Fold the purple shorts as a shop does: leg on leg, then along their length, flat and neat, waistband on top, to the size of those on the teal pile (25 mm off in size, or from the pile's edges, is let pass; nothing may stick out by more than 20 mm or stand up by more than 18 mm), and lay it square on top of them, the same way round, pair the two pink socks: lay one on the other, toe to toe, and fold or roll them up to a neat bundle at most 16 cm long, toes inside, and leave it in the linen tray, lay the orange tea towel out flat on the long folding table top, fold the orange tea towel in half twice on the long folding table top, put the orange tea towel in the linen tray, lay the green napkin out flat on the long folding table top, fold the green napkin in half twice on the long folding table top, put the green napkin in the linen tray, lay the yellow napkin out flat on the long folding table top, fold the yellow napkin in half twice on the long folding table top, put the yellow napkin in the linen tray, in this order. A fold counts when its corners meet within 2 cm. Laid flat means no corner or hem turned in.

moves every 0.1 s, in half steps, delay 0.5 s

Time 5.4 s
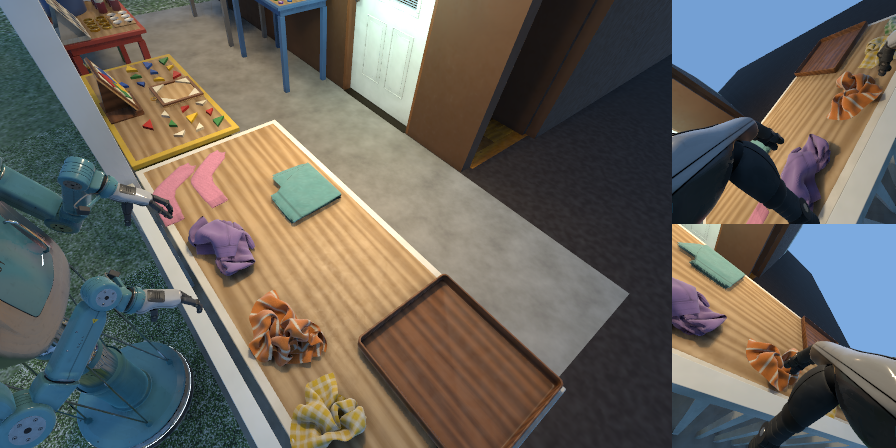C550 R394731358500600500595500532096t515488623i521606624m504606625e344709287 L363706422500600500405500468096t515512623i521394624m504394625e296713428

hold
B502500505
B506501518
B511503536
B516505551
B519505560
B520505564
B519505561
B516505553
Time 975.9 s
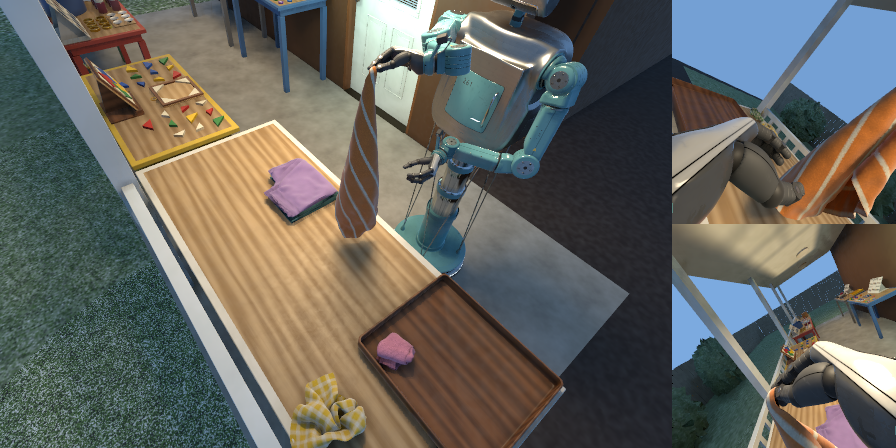C550 R529616484413529459457500590000t515548624i522553626m505544622e587625548 L575718495402515486486501599036t515479624i521428625m504427625e683708500

hold
hold
hold
hold
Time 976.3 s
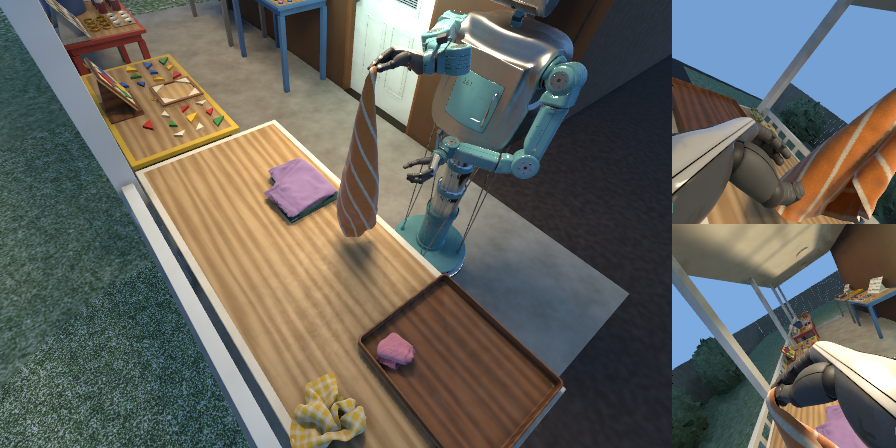C550 R529616484413529459457500590000t515548624i522553626m505544622e587625548 L575718495402515486486501599036t515479624i521428625m504427625e683708500

hold
hold
hold
hold
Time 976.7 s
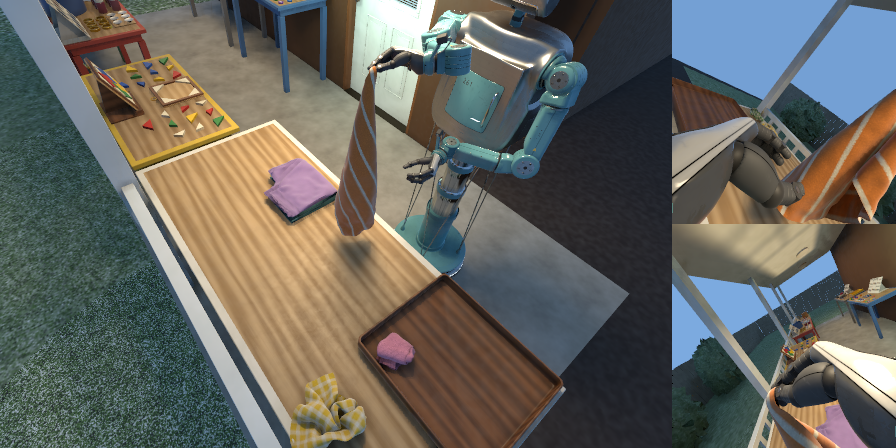C550 R529616484413529459457500590000t515548624i522553626m505544622e587625548 L575718495402515486486501599036t515479624i521428625m504427625e683708500

hold
hold
hold
hold
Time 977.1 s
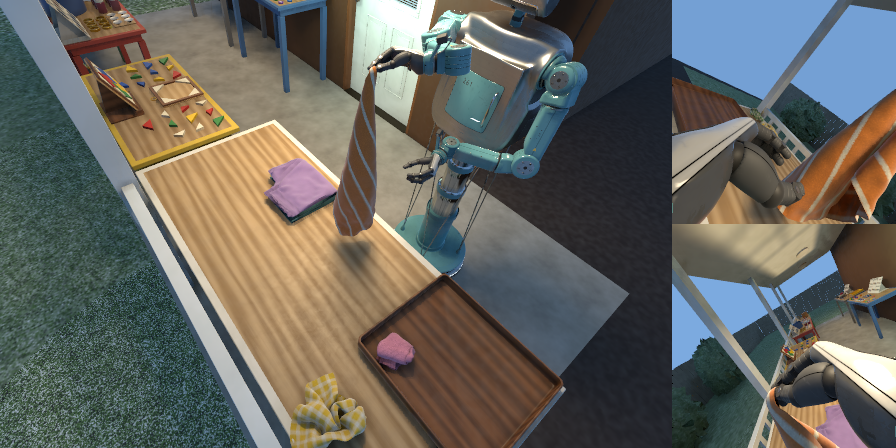C550 R529616484413529459457500590000t515548624i522553626m505544622e587625548 L575718495402515486486501599036t515479624i521428625m504427625e683708500

hold
hold
hold
hold
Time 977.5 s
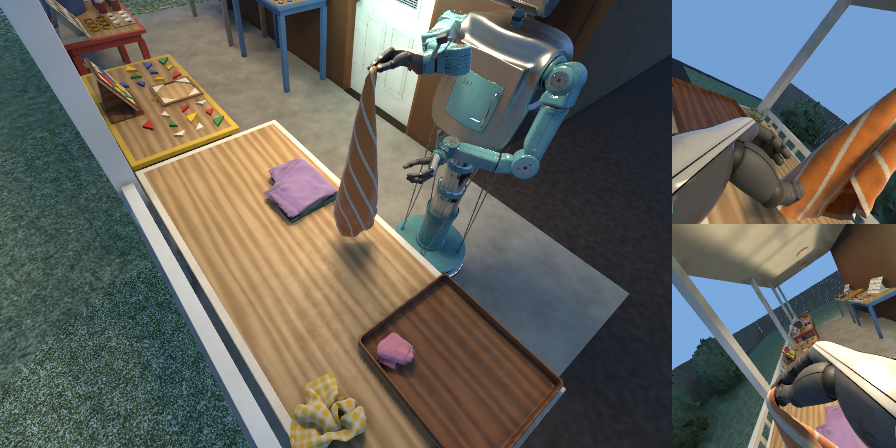C550 R529616484413529459457500590000t515548624i522553626m505544622e587625548 L575718495402515486486501599036t515479624i521428625m504427625e683708500

hold
hold
hold
hold
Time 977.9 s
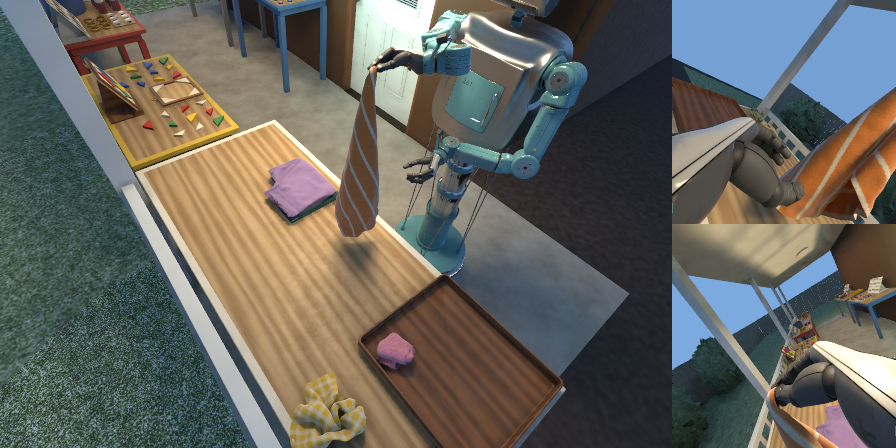C550 R529616484413529459457500590000t515548624i522553626m505544622e587625548 L575718495402515486486501599036t515479624i521428625m504427625e683708500

hold
hold
hold
hold
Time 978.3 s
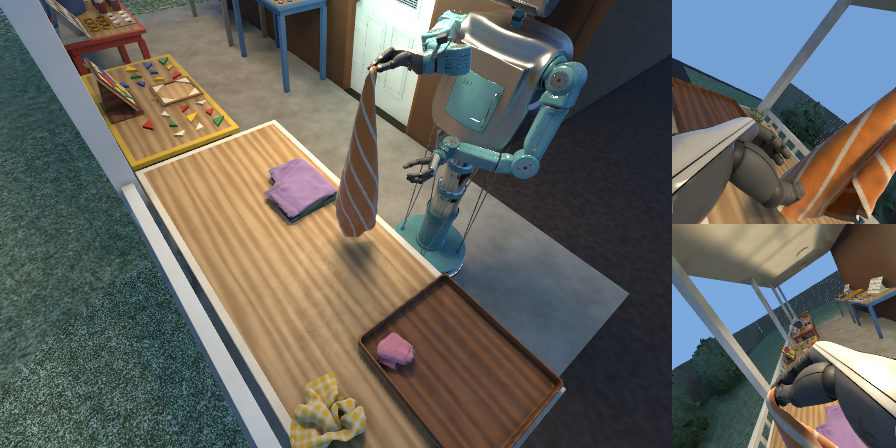C550 R529616484413529459457500590000t515548624i522553626m505544622e587625548 L575718495402515486486501599036t515479624i521428625m504427625e683708500

hold
hold
hold
hold
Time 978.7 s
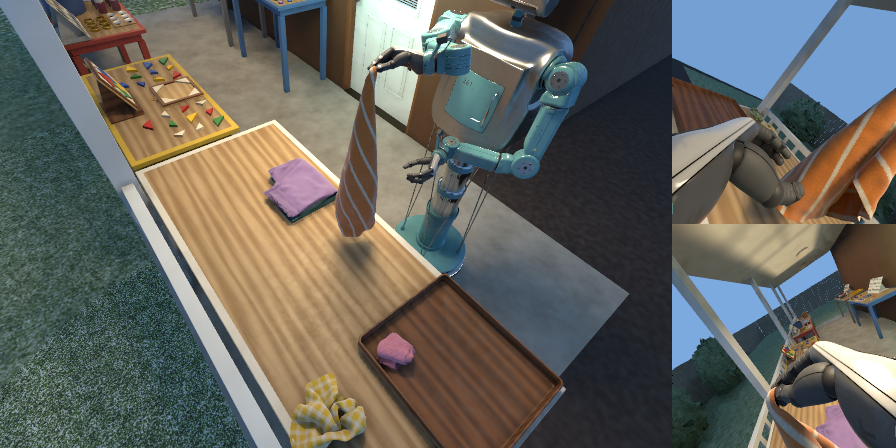C550 R529616484413529459457500590000t515548624i522553626m505544622e587625548 L575718495402515486486501599036t515479624i521428625m504427625e683708500

hold
hold
hold
hold
hold
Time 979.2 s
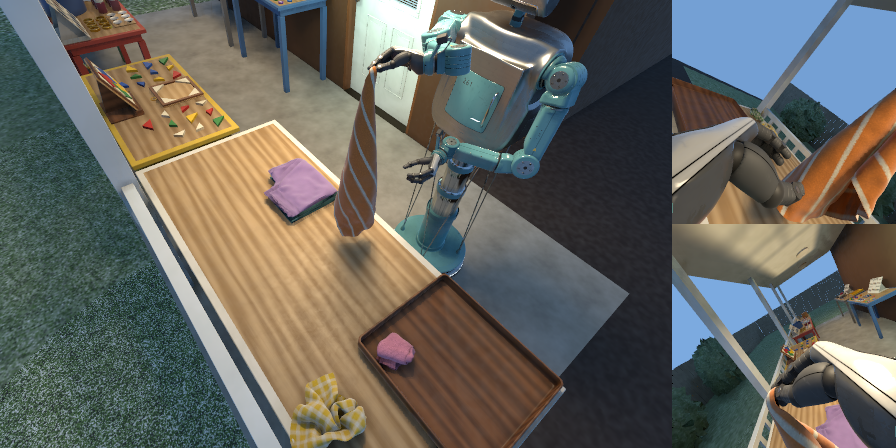C550 R529616484413529459457500590000t515548624i522553626m505544622e587625548 L575718495402515486486501599036t515479624i521428625m504427625e683708500

hold
hold
hold
hold
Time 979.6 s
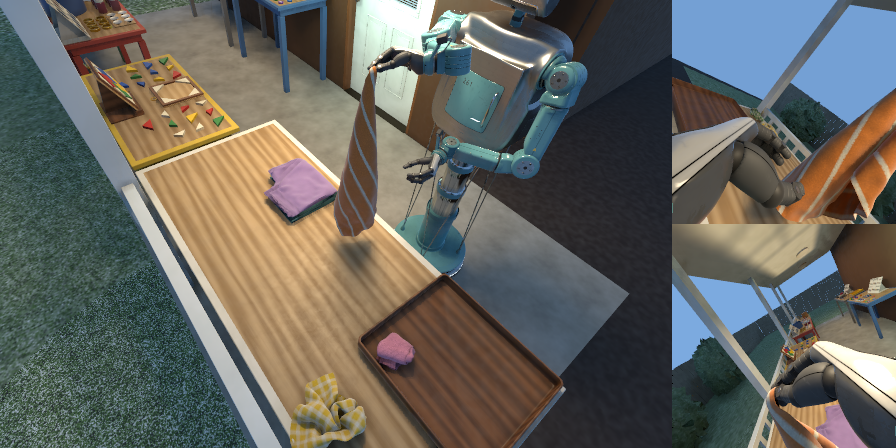C550 R529616484413529459457500590000t515548624i522553626m505544622e587625548 L575718495402515486486501599036t515479624i521428625m504427625e683708500

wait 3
R500490500500496500500 L513498490500504500500
R502478501500492500500e479486512 L529496474501510498500
R503468502500488500500 L546494459501518498500
R506460505500484500500e464474525 L556492449500522497500e574468418
R506456505498482499500 L559490445500524497500
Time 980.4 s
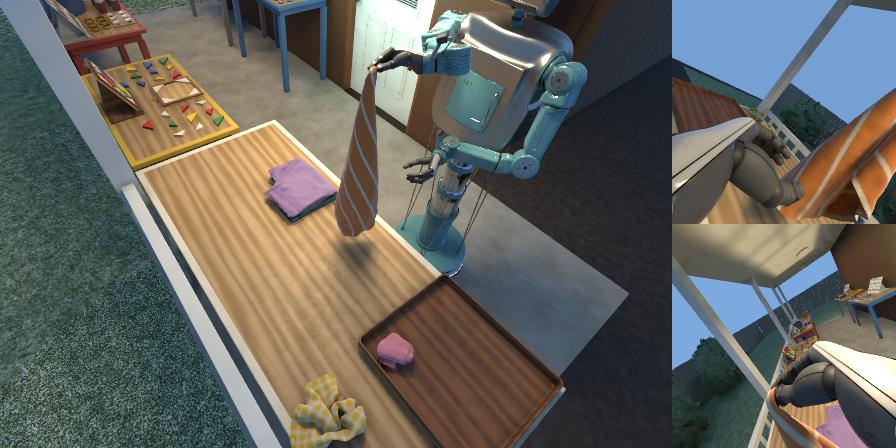C550 R529616484413529459457500590000t515548624i522553626m505544622e587625548 L575718495402515486486501599036t515479624i521428625m504427625e683708500

R506456505498482499500e468466529 L561490446501524496500
R505458504501482498500 L561492446501524496500
R506458502500484500500e481464526 L560492447500522497500
R506466502500486500500 L548494456501518498500
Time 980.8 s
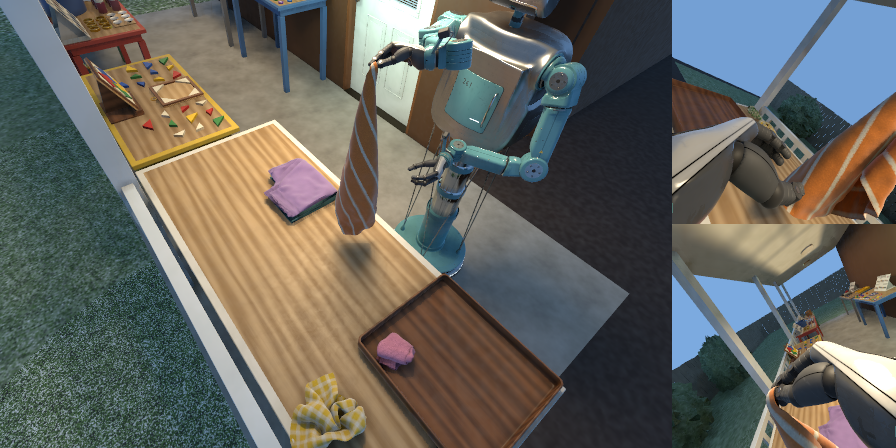C550 R529611484416529454452499587000t515548624i522553626m505544622e581621551 L581717490401516495495500600036t515479624i521428625m504427625e695705488

R503476502500490500500e490476517 L533496470501514498500
L516500485
R500496500
hold
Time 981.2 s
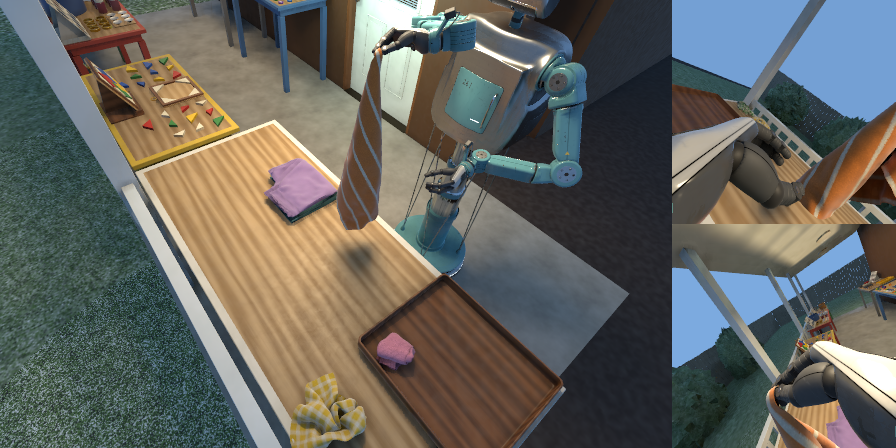C550 R531602484423530443441500581000t515548624i522553626m505544622e575615557 L594715479403519512512500599036t515479624i521428625m504427625e711692472

hold
hold
hold
R500500503 B501500500
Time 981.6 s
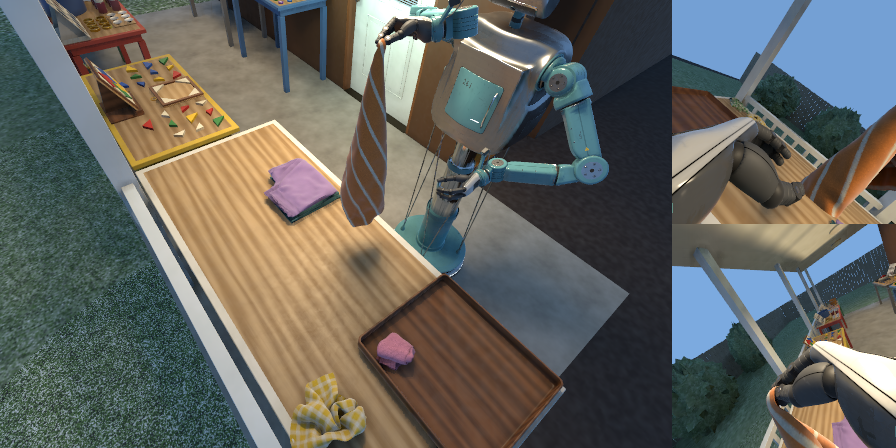C550 R532598484426529439436500577000t515548624i522553626m505544622e574612559 L600714474404520520521499598036t515479624i521428625m504427625e716686468

R504500505 B503500500
R507500508 L500500500 B505501500
R510500510 B508501500
R514500511 B510501500
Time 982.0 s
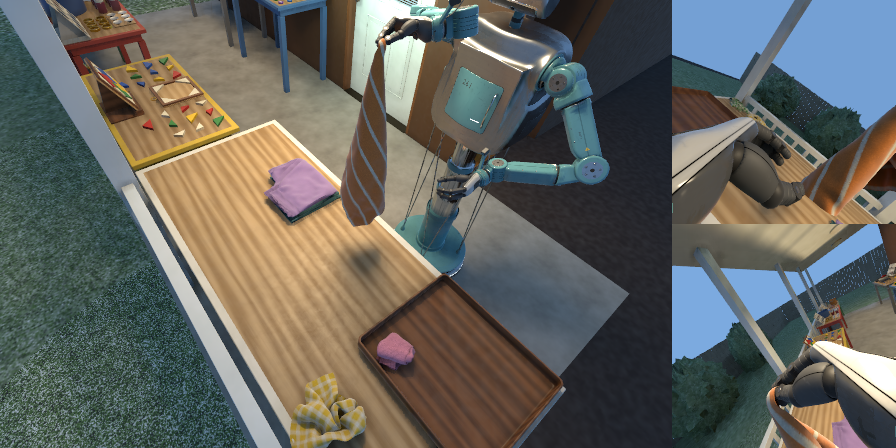C550 R532598484426529439436500577000t515548624i522553626m505544622e574612559 L600714474404520520520499598036t515479624i521428625m504427625e716686468

R515500514 B511501500
R517502518 B512501500
R520500517e492478517 B512501500
R520500517e496454525 B512501500
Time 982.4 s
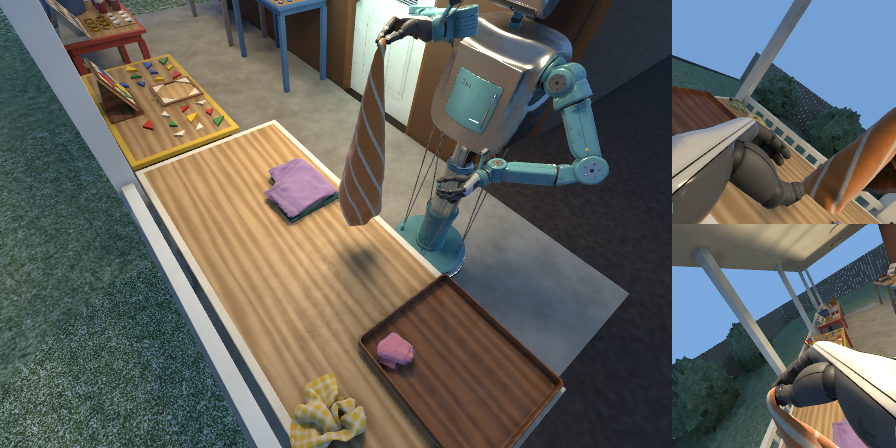C550 R532598485426529439436500577000t515548624i522553626m505544622e571612559 L599714473404520520520500598036t515479624i521428625m504427625e714686466

R518498519e500448527 B512502500
R518500519e503458522 B512502501
R516500515e504466518 B511501501
R513500512e505472514 B509501500
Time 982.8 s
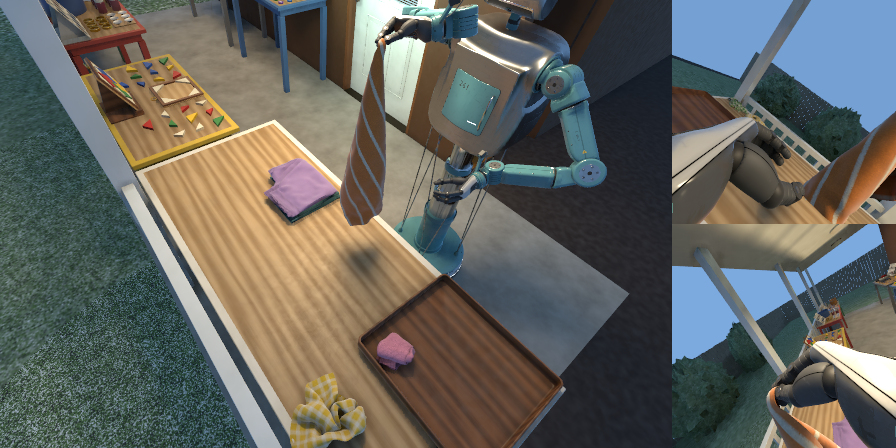C550 R532598484427529439436500577000t515548624i522553626m505544622e565611557 L595714469404520520520499598036t515479624i521428625m504427625e710686463

R509500512 B506501500
R508500509e504488508 B504500500
hold
hold
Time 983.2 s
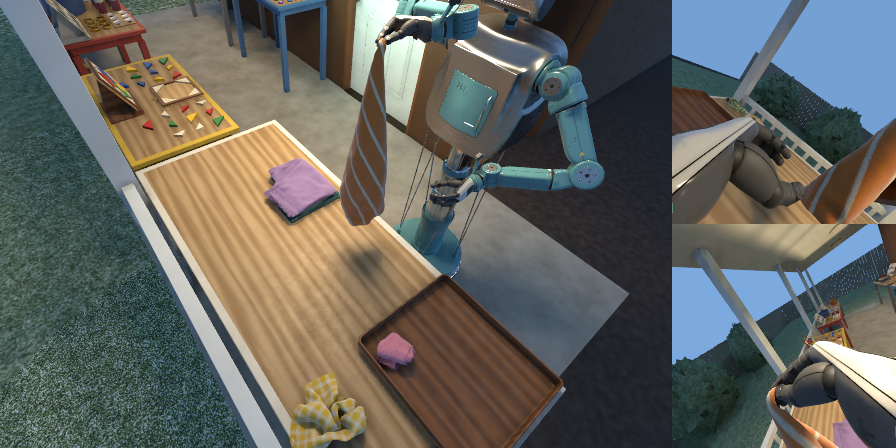C550 R532598484426529439436500577000t515548624i522553626m505544622e562602559 L592714466404520520520499598036t515479624i521428625m504427625e707686460

R500500500501500498500
hold
hold
hold
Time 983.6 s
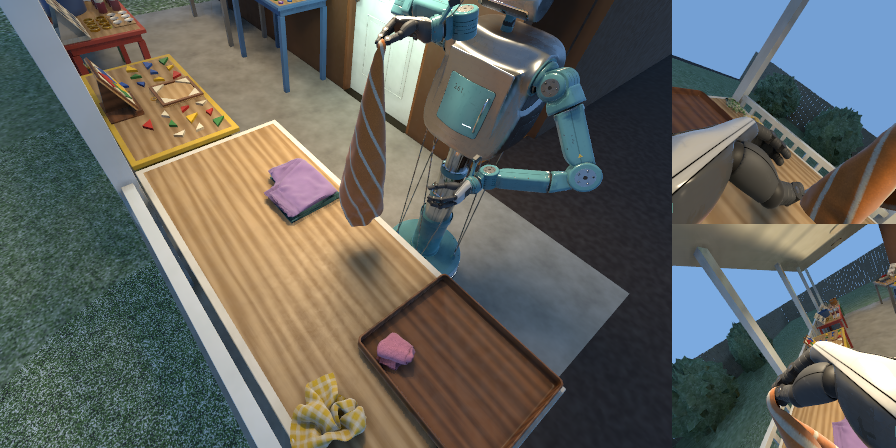C550 R532598484426529439436500577000t515548624i522553626m505544622e561599559 L590714464404520520520499598036t515479624i521428625m504427625e705686458

hold
hold
R500498500 L500504500
Re503504500 L500510500e504514508
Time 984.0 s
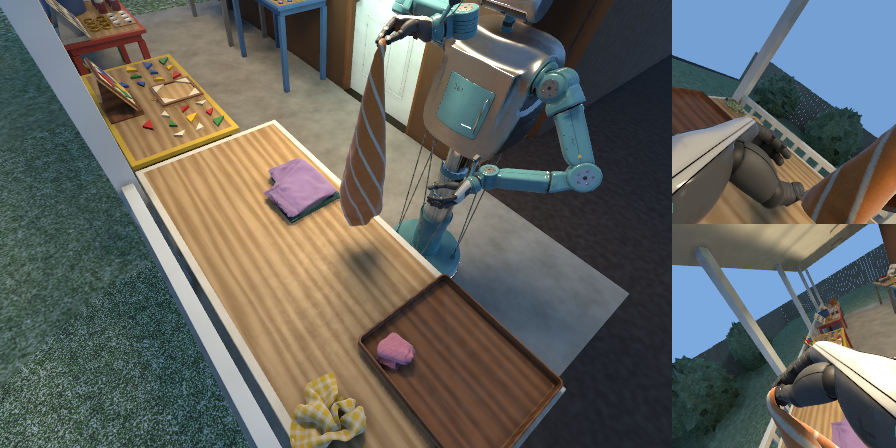C550 R532598484427530439436500577000t515548624i522553626m505544622e561598559 L590714464404520520520500598036t515479624i521428625m504427625e705686458

Re506510499 L500516500e507526510
Re507514500 L500522500e506532509
R502496501e510514500 L500528500e504534508
Re510518500 L500534500e504540508
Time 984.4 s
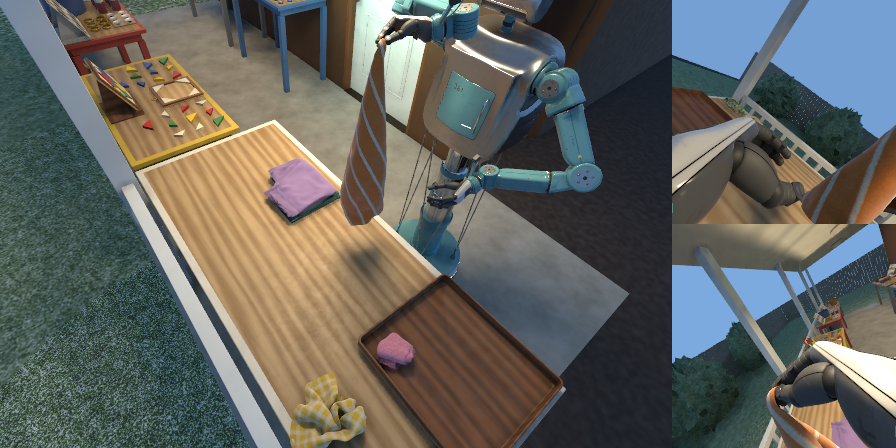C550 R532598484427530439436500577000t515548624i522553626m505544622e561599559 L590714464404520520520500598036t515479624i521428625m504427625e705686458

Re511522498 L500538500e505544506
Re514524498 L500540500e504546505
Re514524498 L500542500e504546505
Re514524498 L500544500e504546505
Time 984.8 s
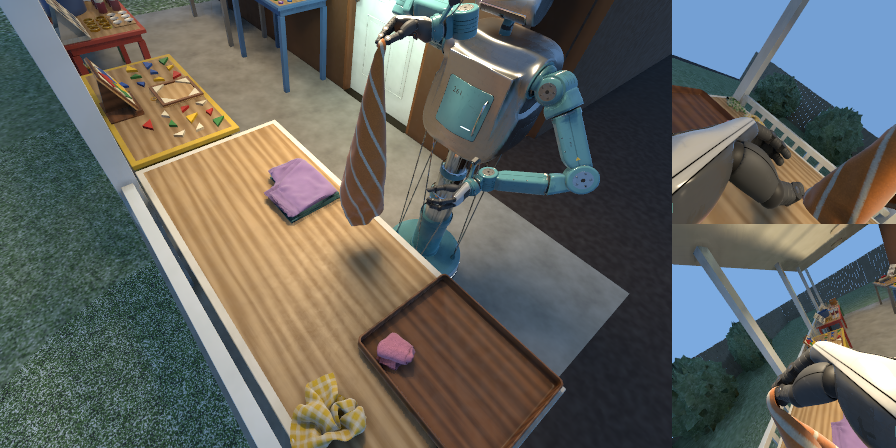C550 R532598484427530439436500577000t515548624i522553626m505544622e562601559 L590718464404520520520499598036t515479624i521428625m504427625e706692460

Re515524496 L500542500e502546507
R500500500e515526496 L500540500e504546505
Re515526496 L500538500e502542504
Re514524495 L500534500e502538504
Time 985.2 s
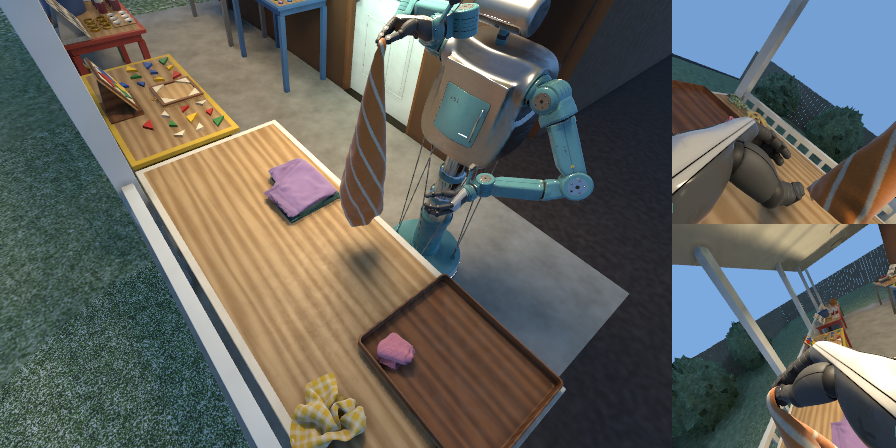C550 R532598484427530439436500577000t515548624i522553626m505544622e565606559 L590727464404520520520499598036t515479624i521428625m504427625e707701462

R500500500e511520496 L500528500e502532504
Re510516497 L500522500e502526504
R500502500 L500516500
Re503506500 L502510501e502514507
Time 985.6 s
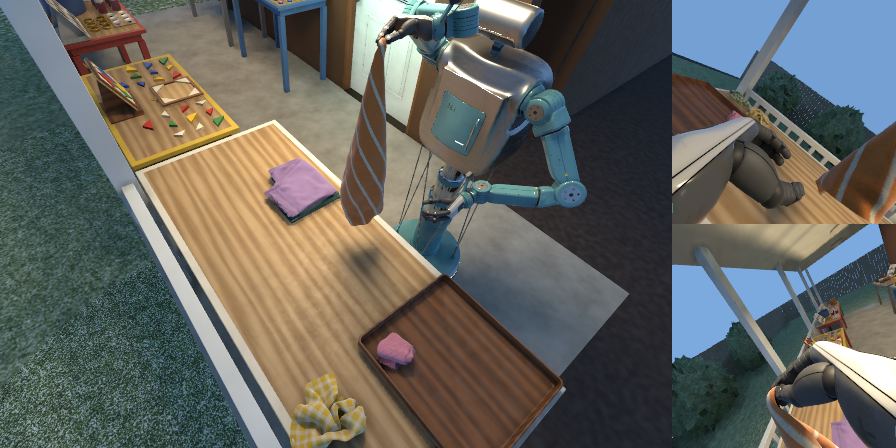C550 R532598484427530439436500577000t515548624i522553626m505544622e568611558 L590735464404520520520499598036t515479624i521428625m504427625e707711463

hold
hold
hold
hold
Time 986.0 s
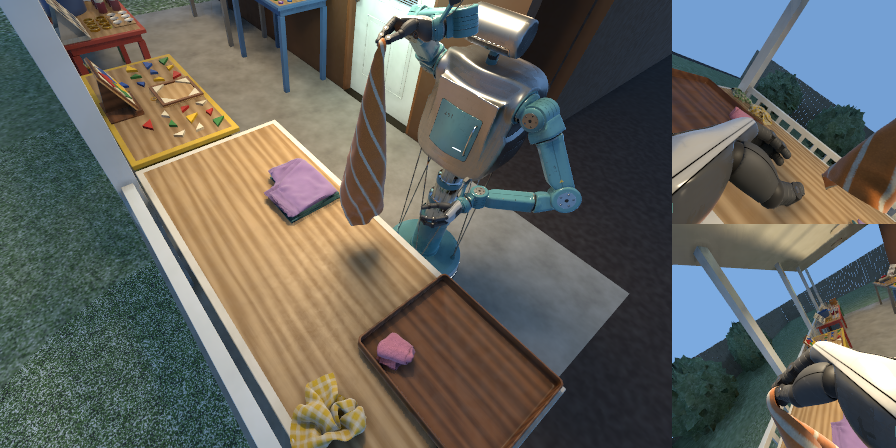C550 R532598484427530439436500577000t515548624i522553626m505544622e570615557 L590741464404520520520500598036t515479624i521428625m504427625e708716464

hold
hold
L488506496
L474514491500502500500
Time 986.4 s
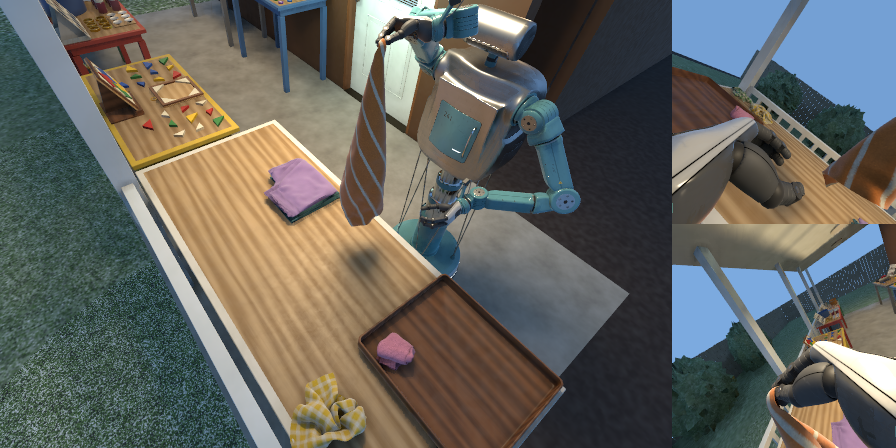C550 R532598484427530439436500577000t515548624i522553626m505544622e570615557 L590742464404520520520500598036t515479624i521428625m504427625e708717464

L459520484500504503500
L452526481500504503500
L448528479500504503500
L448528479502506501500
L448528479500506500500
L447528480499504502500
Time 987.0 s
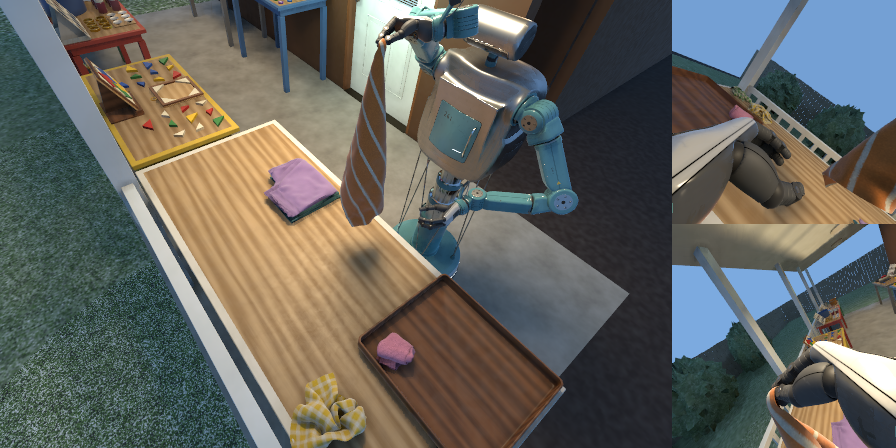C550 R532598484427530439436500577000t515548624i522553626m505544622e570615557 L586743463404519521521500598036t515479624i521428625m504427625e704720465

L449528481500504503500
L449526481502504501500
L449526481500504500500
L449524481500504500500
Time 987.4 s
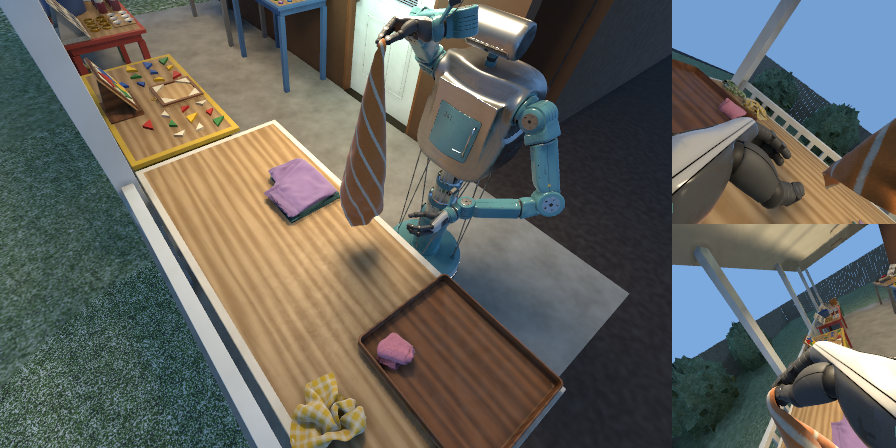C550 R532598484427530439436500577000t515548624i522553626m505544622e570615557 L575749458405517525525499597036t515479624i521428625m504427625e694725466

L459520484
L473516490502502501500
L486510495
hold
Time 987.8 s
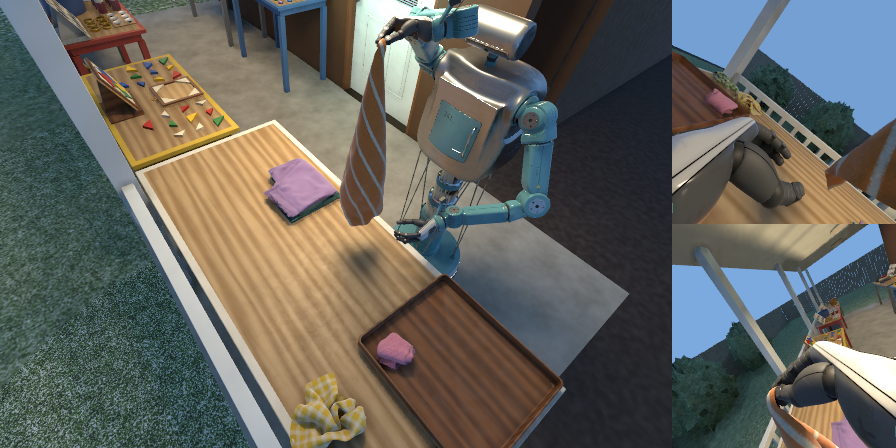C550 R532598484427530439436500577000t515548624i522553626m505544622e570615557 L564754455405516528528500596036t515479624i521428625m504427625e683729469

hold
hold
hold
hold
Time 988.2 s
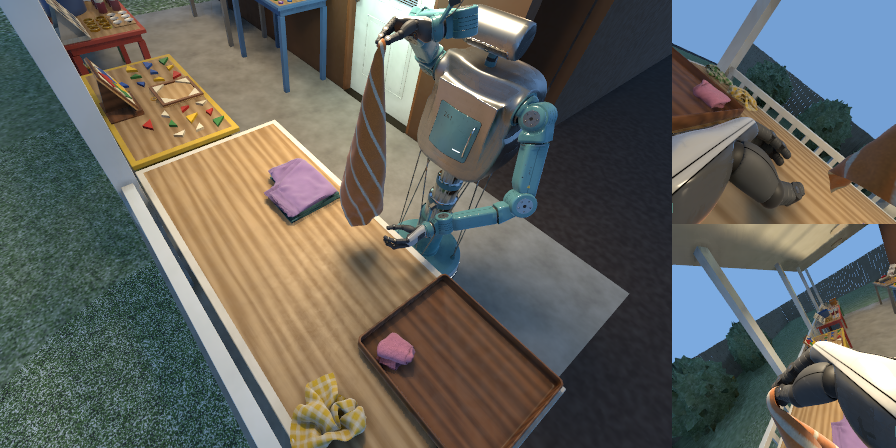C550 R532598484427530439436500577000t515548624i522553626m505544622e570615557 L557758452406515530530500595036t515479624i521428625m504427625e675729469

hold
L490502503499500502500
L478504506499502504500
L466506509502504507500
L460508510502504507500
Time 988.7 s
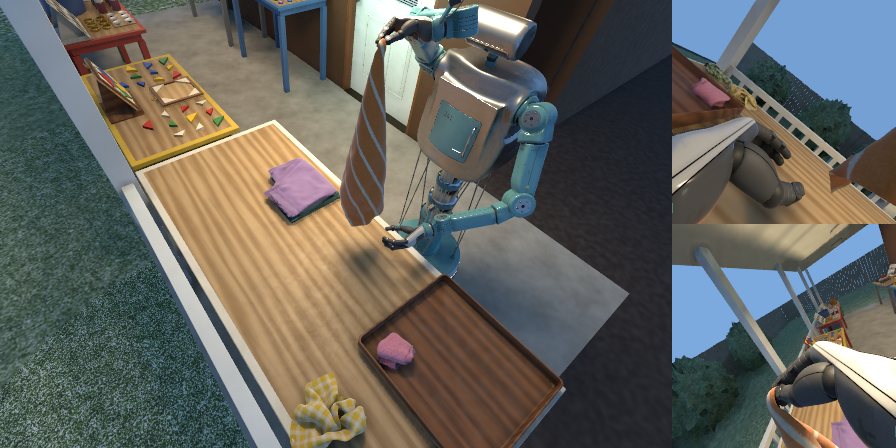C550 R532598484427530439436500577000t515548624i522553626m505544622e570615557 L556758452406515530530499595036t515479624i521428625m504427625e675729469

L458506513502506507500
L458504513502506507500
L456504515502504507500
L455506513502504507500
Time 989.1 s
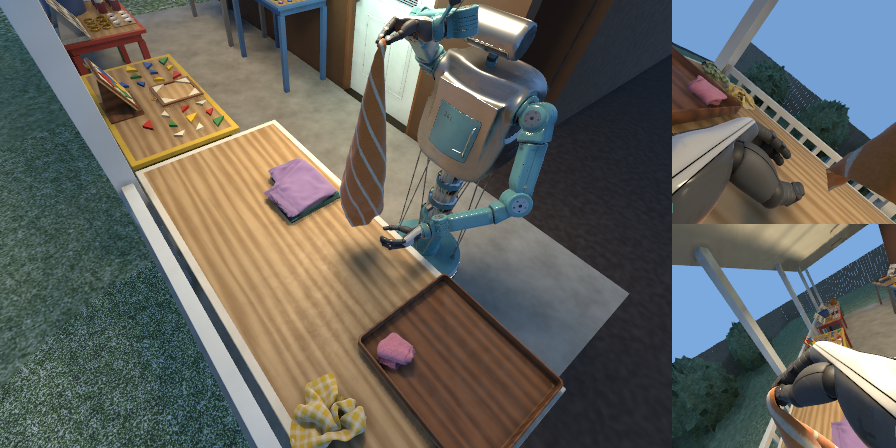C550 R532598484427530439436500577000t515548624i522553626m505544622e570615557 L552759453406512531531500595036t515479624i521428625m504427625e671729469

L454502515502504507500
L455500513
L455498516
L457496517500500500500
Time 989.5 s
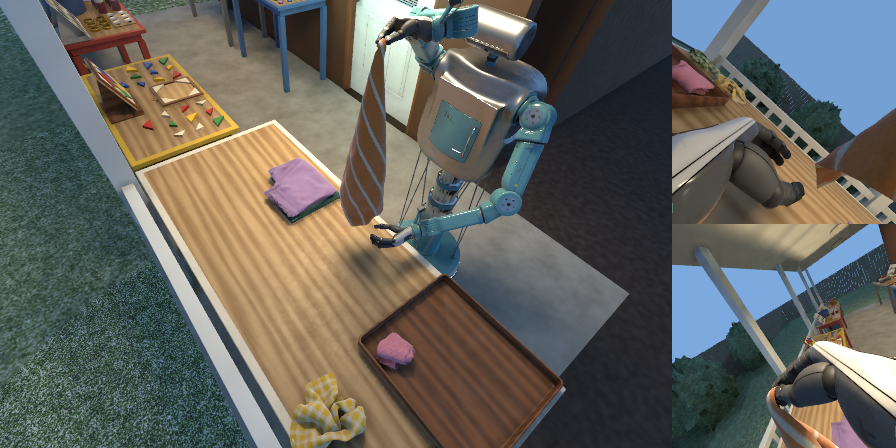C550 R532598484427530439436500577000t515548624i522553626m505544622e570615557 L543760456406506535535500594036t515479624i521428625m504427625e659727469

L458496519
L460496517
L468496513
L478496509
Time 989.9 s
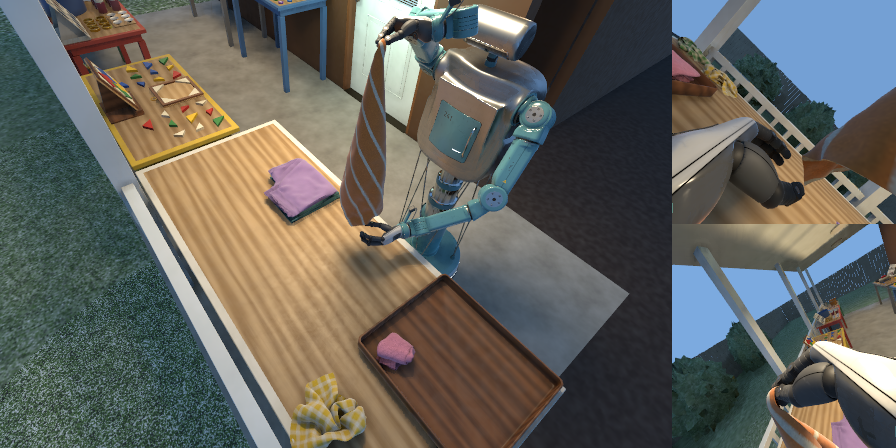C550 R532598484427530439436500577000t515548624i522553626m505544622e570615557 L534760459407503537537500593036t515479624i521428625m504427625e647725472

L489500504
hold
hold
hold
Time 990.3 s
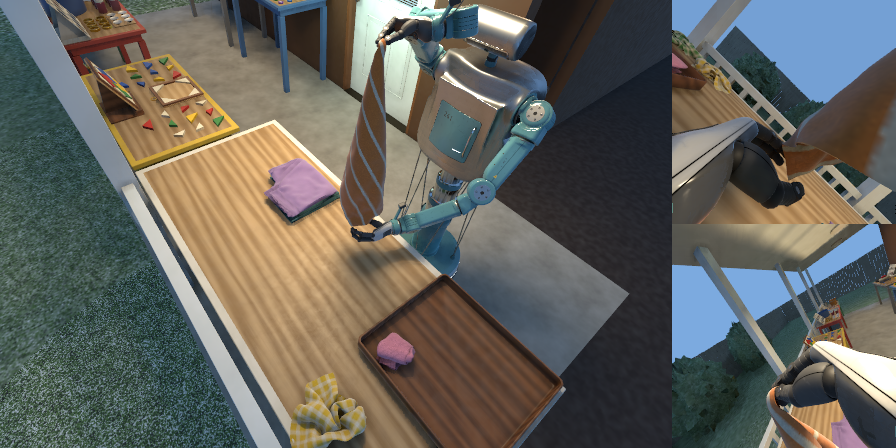C550 R532598484427530439436500577000t515548624i522553626m505544622e570615557 L526759463407502537537500593036t515479624i521428625m504427625e638722477

hold
hold
L502502501
hold
